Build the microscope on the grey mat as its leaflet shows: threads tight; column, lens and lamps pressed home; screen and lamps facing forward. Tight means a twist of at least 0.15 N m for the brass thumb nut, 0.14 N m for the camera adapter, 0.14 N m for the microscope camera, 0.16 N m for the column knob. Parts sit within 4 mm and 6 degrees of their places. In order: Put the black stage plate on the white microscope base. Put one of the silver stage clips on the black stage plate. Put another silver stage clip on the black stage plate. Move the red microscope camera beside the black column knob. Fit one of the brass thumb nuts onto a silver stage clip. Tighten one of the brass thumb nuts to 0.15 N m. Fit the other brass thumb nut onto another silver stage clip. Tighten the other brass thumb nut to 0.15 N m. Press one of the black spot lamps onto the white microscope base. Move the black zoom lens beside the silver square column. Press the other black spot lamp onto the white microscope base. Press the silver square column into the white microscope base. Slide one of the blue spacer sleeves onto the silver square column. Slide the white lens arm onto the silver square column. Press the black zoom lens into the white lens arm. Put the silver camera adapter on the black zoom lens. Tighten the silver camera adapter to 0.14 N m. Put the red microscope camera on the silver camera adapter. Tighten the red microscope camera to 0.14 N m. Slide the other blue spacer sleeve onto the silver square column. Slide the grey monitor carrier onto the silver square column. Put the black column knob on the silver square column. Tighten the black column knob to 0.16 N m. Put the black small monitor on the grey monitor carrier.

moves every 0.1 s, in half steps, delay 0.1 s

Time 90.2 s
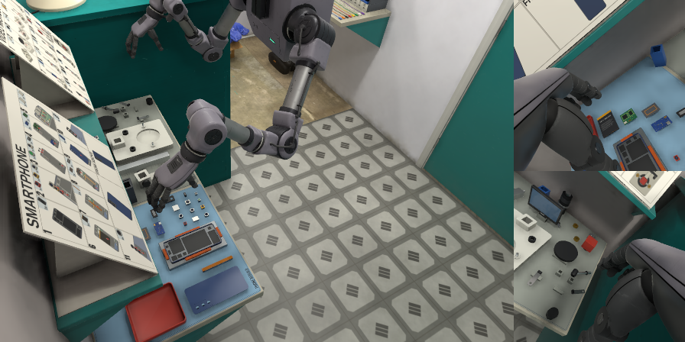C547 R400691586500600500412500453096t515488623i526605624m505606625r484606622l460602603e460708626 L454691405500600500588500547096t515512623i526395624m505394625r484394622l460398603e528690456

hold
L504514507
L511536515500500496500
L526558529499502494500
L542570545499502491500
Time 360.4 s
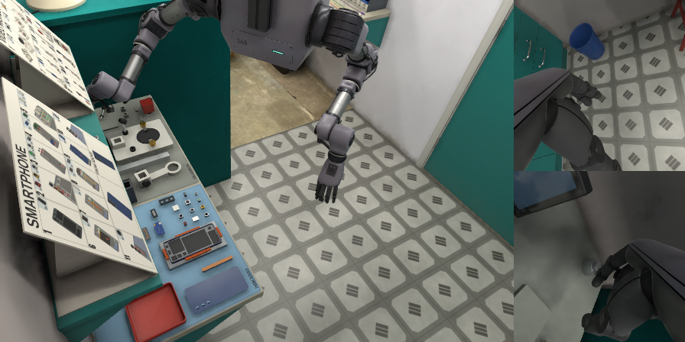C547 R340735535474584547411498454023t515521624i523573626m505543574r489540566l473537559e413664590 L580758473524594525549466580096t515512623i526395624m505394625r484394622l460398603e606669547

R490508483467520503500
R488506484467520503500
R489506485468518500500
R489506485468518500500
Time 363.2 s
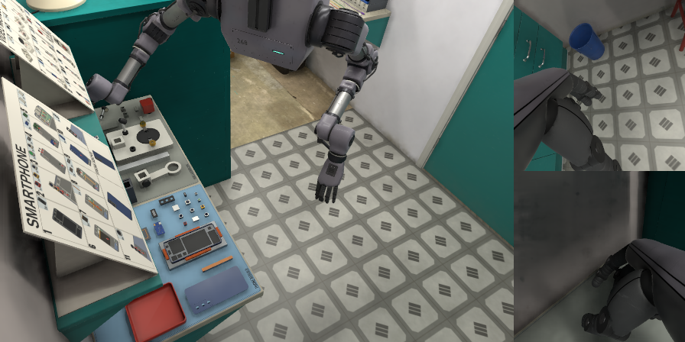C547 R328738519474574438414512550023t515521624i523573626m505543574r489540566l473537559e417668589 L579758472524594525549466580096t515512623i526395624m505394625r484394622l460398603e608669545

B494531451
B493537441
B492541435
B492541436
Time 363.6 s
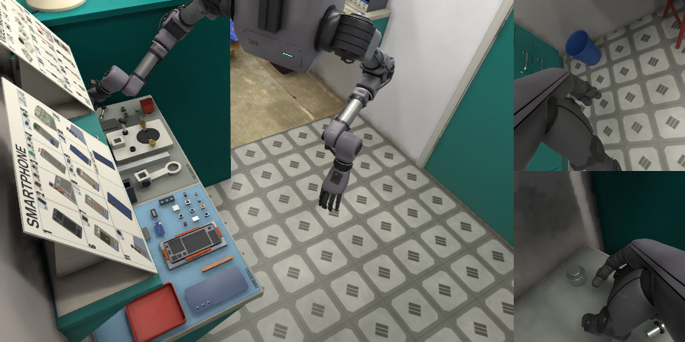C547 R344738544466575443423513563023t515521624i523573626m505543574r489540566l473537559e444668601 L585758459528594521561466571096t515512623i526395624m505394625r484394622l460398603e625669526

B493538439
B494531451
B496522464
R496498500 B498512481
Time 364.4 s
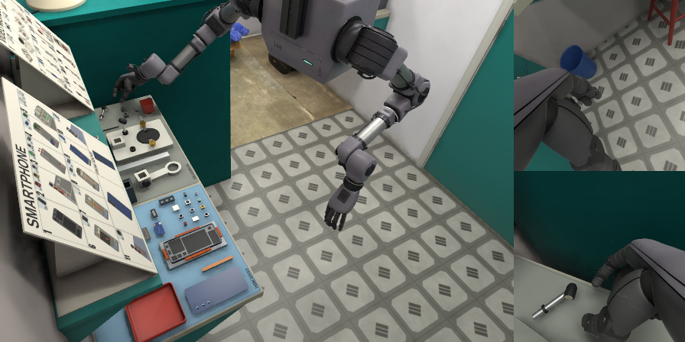C547 R366738571455574451436512576023t515521624i523573626m505543574r489540566l473537559e472668608 L587758443531594515573466559096t515512623i526395624m505394625r484394622l460398603e638669504

hold
hold
R498498501
R491486501
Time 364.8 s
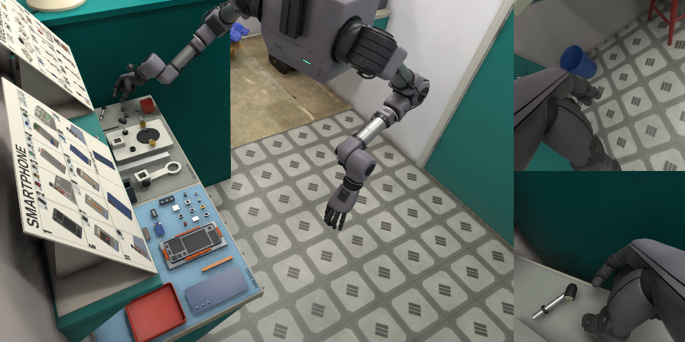C547 R366738571455575451436512576023t515521624i523573626m505543574r489540566l473537559e472668608 L587758443531594515573466559096t515512623i526395624m505394625r484394622l460398603e638669504

R479476500
R455480498
R439494494
R450512489
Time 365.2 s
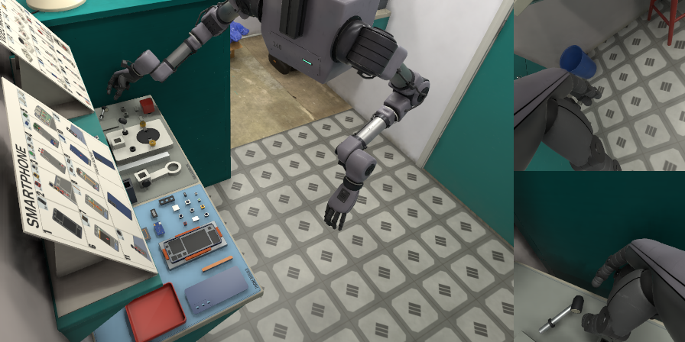C547 R358734571455574450436512576023t515521624i523573626m505543574r489540566l473537559e467669604 L587758443531594515573466559096t515512623i526395624m505394625r484394622l460398603e638669504

R475524489
R493520495501500502500
hold
hold
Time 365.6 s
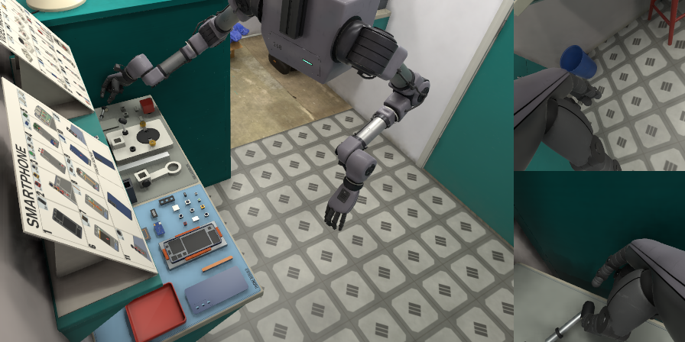C547 R354738569455574450436512576023t515521624i523573626m505543574r489540566l473537559e467675598 L587758443531594515573466559096t515512623i526395624m505394625r484394622l460398603e638669504

hold
R494518494
R490536490
R489540485
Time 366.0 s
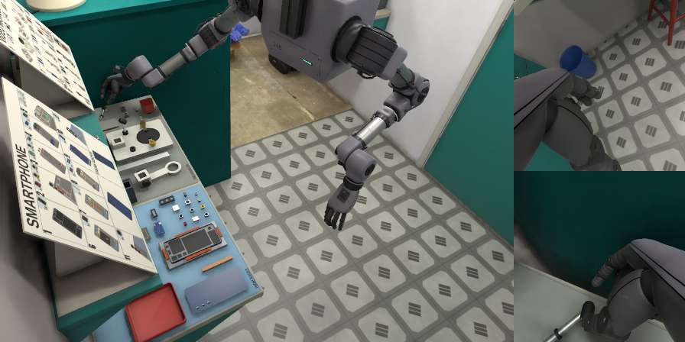C547 R353741568455574450436512576023t515521624i523573626m505543574r489540566l473537559e466678593 L587758443531594515573466559096t515512623i526395624m505394625r484394622l460398603e638669504

R491534489499502498500t500503500i500498500
R493526492t500506500i500495500
R496520493500500500500
R498512497t500505500i500495500
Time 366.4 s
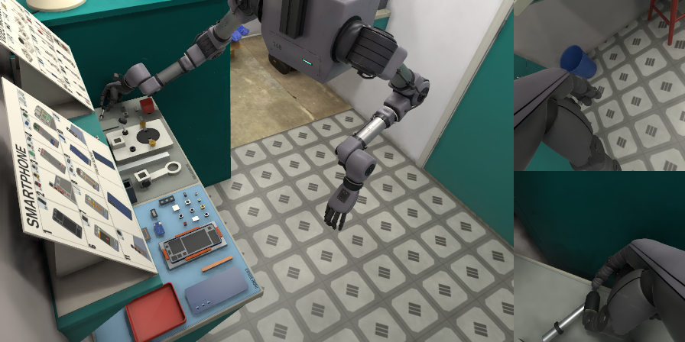C547 R352748566455574450436513576016t515525624i522569626m505543574r489540566l473537559e465683586 L587758443531594515573466559096t515512623i526395624m505394625r484394622l460398603e638669504

Rt500504500i500495500
Rt500504500i500495500
Rt500499500i500494500
Rt501509498i499490497m500500499r500500499
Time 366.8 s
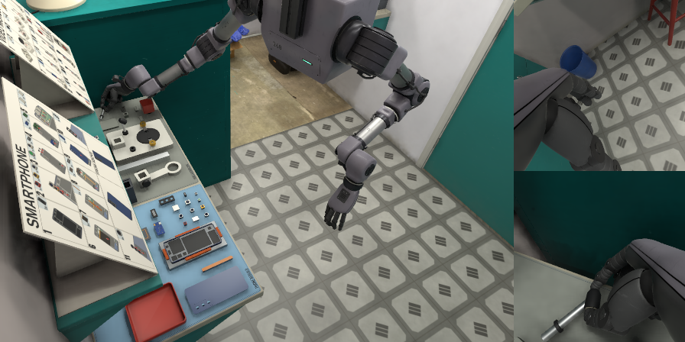C547 R351748566455574450436513576012t515527625i522565626m505543574r489540566l473537559e465683585 L587758443531594515573466559096t515512623i526395624m505394625r484394622l460398603e638669504

Rt502520493i499481492m500500497r500500497l500500498
Rt503530489i498475488
Rm500500497r500500497l500500497
R500496500t505528490i498475489m500500497r500500497
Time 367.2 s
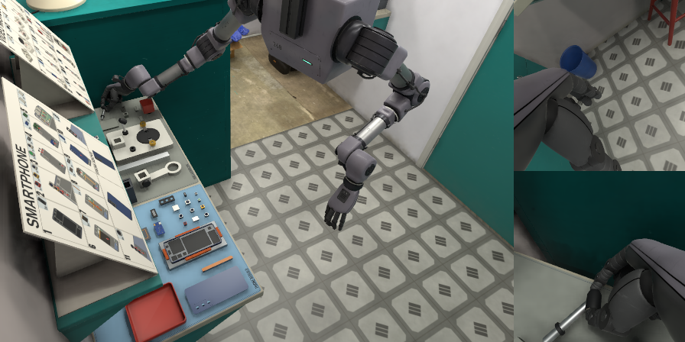C547 R351748566455574450436513576009t513529624i522563625m505543571r489540563l473537557e465683585 L587758443531594515573466559096t515512623i526395624m505394625r484394622l460398603e638669504

R501476497m500500497l500500498
R504454491504496500500t507527490m500500497r500500497l500500498
R512450472517488502500
R520458450525482504500t508527490i498474489m500500497r500501497l500501498
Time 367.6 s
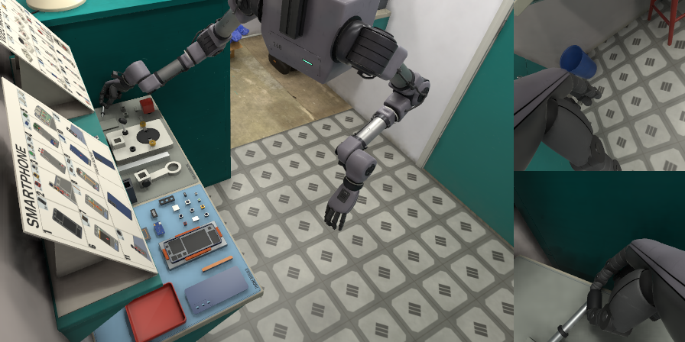C547 R353740564457577453433508574009t512530624i522563625m505543567r489540560l473537555e466680591 L587758443531594515573466559096t515512623i526395624m505394625r484394622l460398603e638669504

R525466439529480506500
R528470440532480507500m500500497r500501498l500501498
R526468441533480509500
R528468440532482512500i498474488m500501498r500501498l500501498
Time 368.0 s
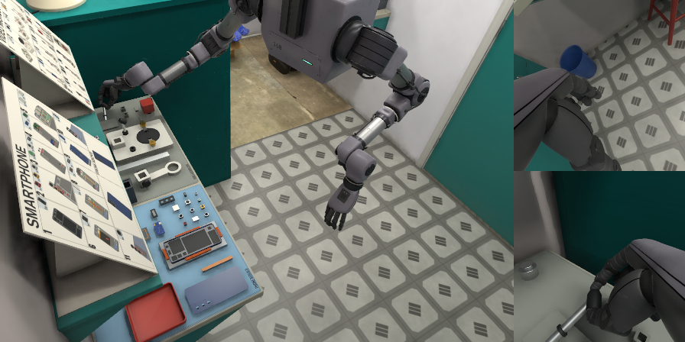C547 R359733551458584466423488563009t512530624i522563625m505543564r488541557l473539552e470683589 L587758443531594515573466559096t515512623i526395624m505394625r484394622l460398603e638669504

R528466440530484513500
R530464439531484514500
R532462440532484516500t508527489m500501499r500501500l500501499
R533466442531486517500
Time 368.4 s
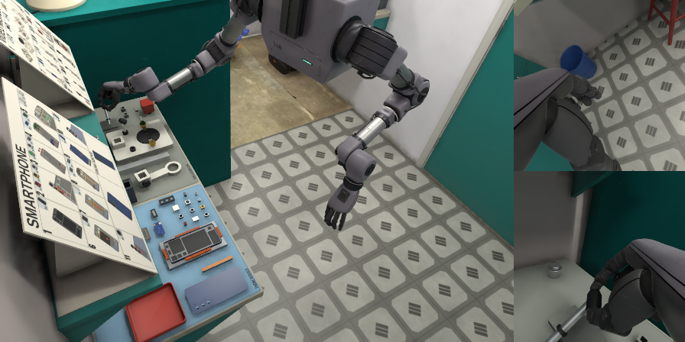C547 R365725539452586482419465548009t513530624i522563625m505545563r488542556l472539551e475689583 L587758443531594515573466559096t515512623i526395624m505394625r484394622l460398603e638669504

R534468439531488517500
R534470439532490516500
R536474442532494516500
R539482448533496518500
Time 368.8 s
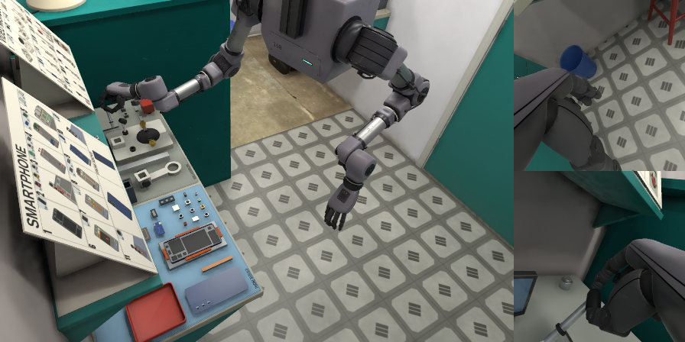C547 R372718527443582499422446531010t514530624i522563625m505545562r488543556l472540550e483697571 L587758443531594515573466559096t515512623i526395624m505394625r484394622l460398603e638669504

R540488449535496517500
R541492451534498515500
R544496452534498515500
R545500454534498515500
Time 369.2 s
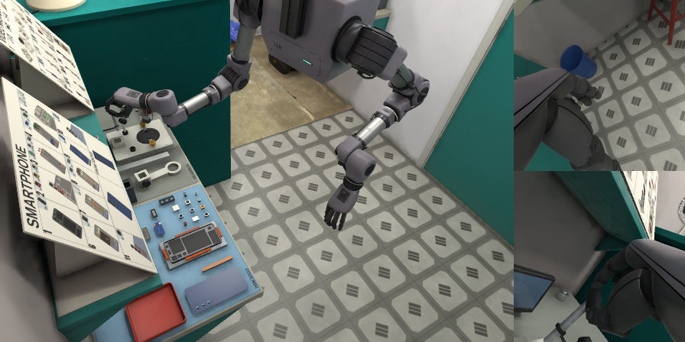C547 R381716517433572519429431513010t514530624i522563625m505545562r488543556l472540550e492701558 L587758443531594515573466559096t515512623i526395624m505394625r484394622l460398603e638669504

R548504452534498515500t508527490
R550506446533498513500
R552514442533496513500
R551524443532494512500
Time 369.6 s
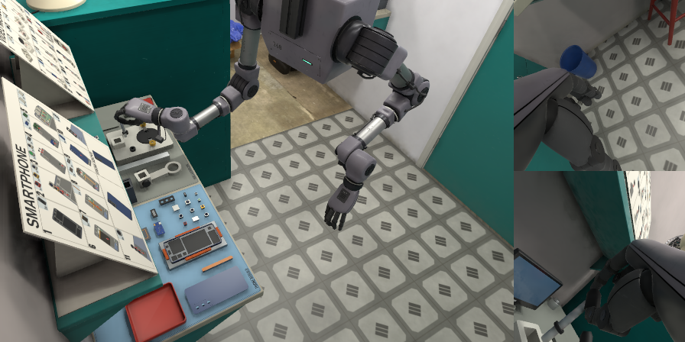C547 R392716505426557535437423493010t516529624i522563625m505545562r488543556l472540550e501703548 L587758443531594515573466559096t515512623i526395624m505394625r484394622l460398603e638669504

R537536460521494509500
R517540481509496504500
R502526496503498501500
hold
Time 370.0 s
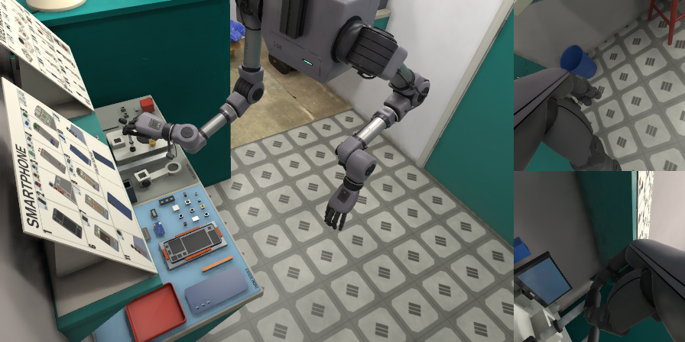C547 R397723500422550539441421483010t516529624i522563625m505545562r488543556l472540550e504703544 L587758443531594515573466559096t515512623i526395624m505394625r484394622l460398603e638669504

hold
hold
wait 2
R498502501500502500500
R495504503
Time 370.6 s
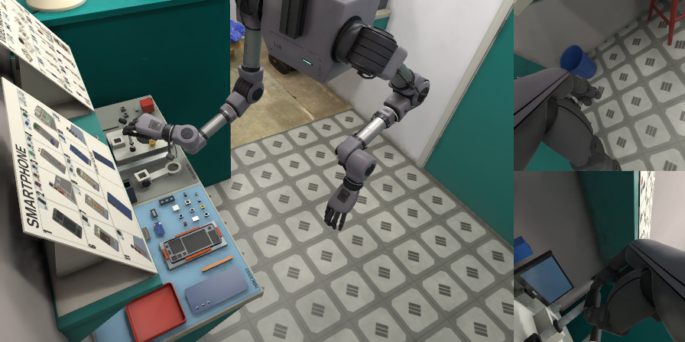C547 R397723500423550539441421483010t516529624i522563625m505545562r488543556l472540550e504703544 L587758443531594515573466559096t515512623i526395624m505394625r484394622l460398603e638669504

R497504502500502500500
R498504501
hold
R500500500t504528489
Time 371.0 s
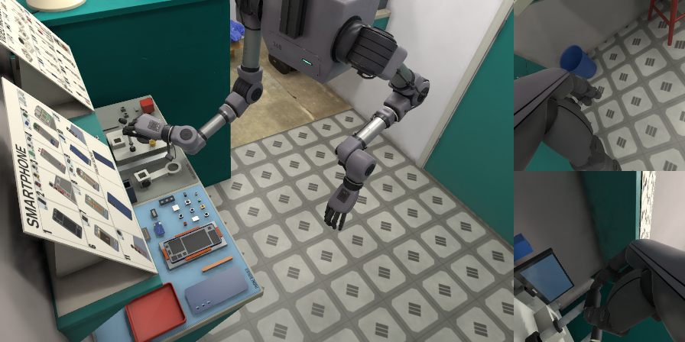C547 R397724500423550540440421484010t516529624i522563625m505545562r488543556l472540550e503703544 L587758443531594515573466559096t515512623i526395624m505394625r484394622l460398603e638669504

hold
hold
R503498498500498500500
R504498495500496500500
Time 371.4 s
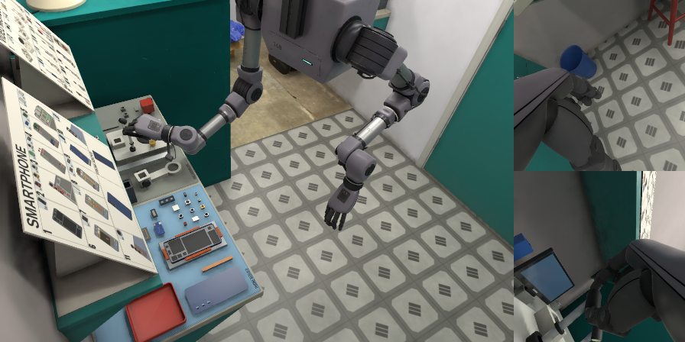C547 R397724500423550540440421483010t514529624i522563625m505545562r488543556l472540550e503703544 L587758443531594515573466559096t515512623i526395624m505394625r484394622l460398603e638669504

hold
R502500499
hold
hold
R498502501496504505500
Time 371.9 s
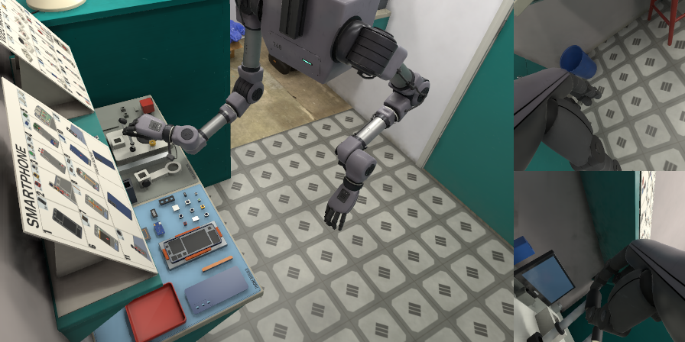C547 R397724500422550538441421483010t514529624i522563625m505545562r488543556l472540550e504703544 L587758443531594515573466559096t515512623i526395624m505394625r484394622l460398603e638669504

R498502501493506508500
hold
R500502500498502501500
hold
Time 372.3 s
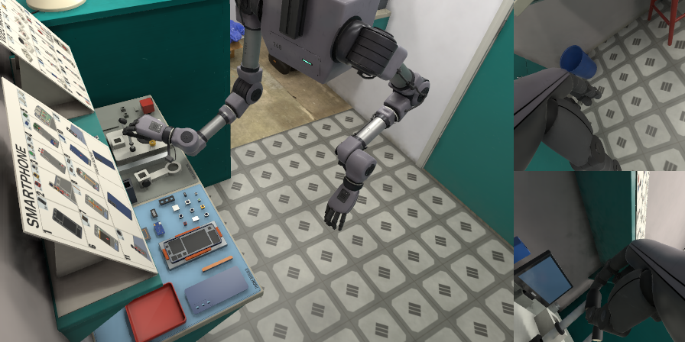C547 R397724500422548539443419487010t514529624i522563625m505545562r488543556l472540550e503703543 L587758443531594515573466559096t515512623i526395624m505394625r484394622l460398603e638669504

hold
Rt507528490
hold
hold
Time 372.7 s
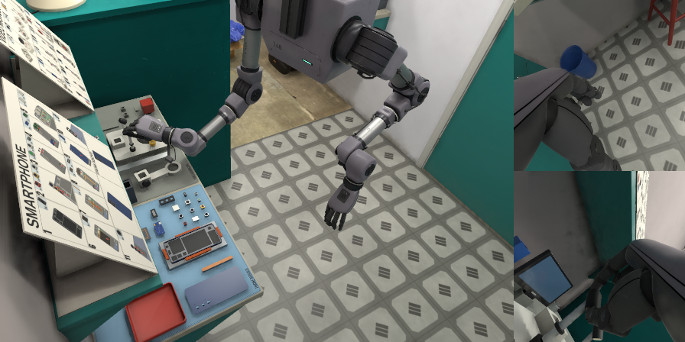C547 R397724500422548539443419487010t515529624i522563625m505545562r488543556l472540550e503703543 L587758443531594515573466559096t515512623i526395624m505394625r484394622l460398603e638669504

R500498500500494500500
R500496500500488500500
R499498503500490500500
hold
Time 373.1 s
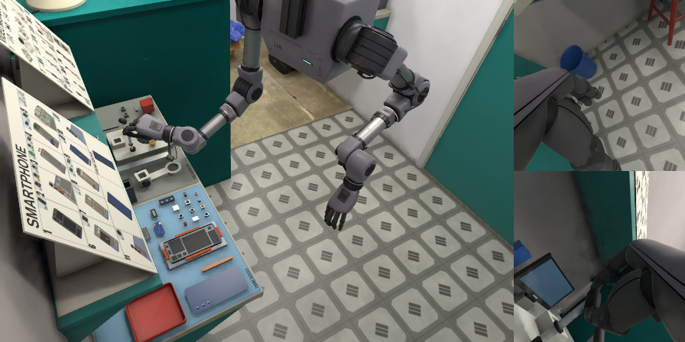C547 R397724500420549535444419484010t515529624i522563625m505545562r488543556l472540550e503703546 L587758443531594515573466559096t515512623i526395624m505394625r484394622l460398603e638669504

R500500500
hold
hold
hold
hold
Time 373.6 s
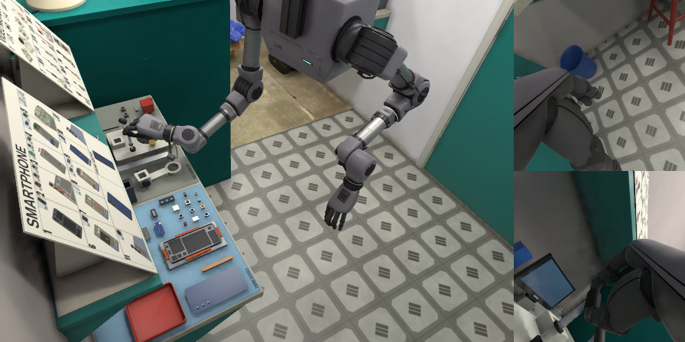C547 R397724500420549534444419484010t515529624i522563625m505545562r488543556l472540550e503703546 L587758443531594515573466559096t515512623i526395624m505394625r484394622l460398603e638669504

R501502502
R502502503
R502502503
hold
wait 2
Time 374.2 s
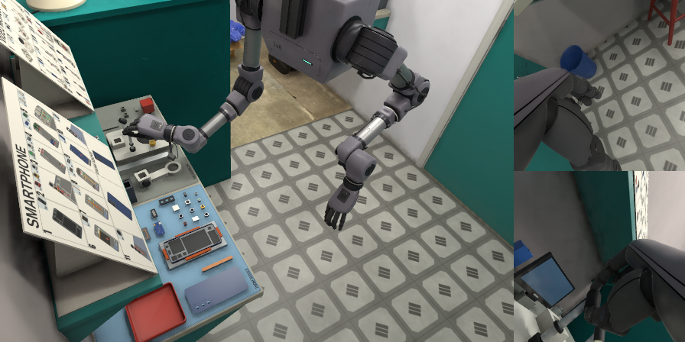C547 R397724500420549534444419484010t515529624i522563625m505545562r488543556l472540550e504703547 L587758443531594515573466559096t515512623i526395624m505394625r484394622l460398603e638669504

R501500502
hold
R500504500
R500506500
R500506500
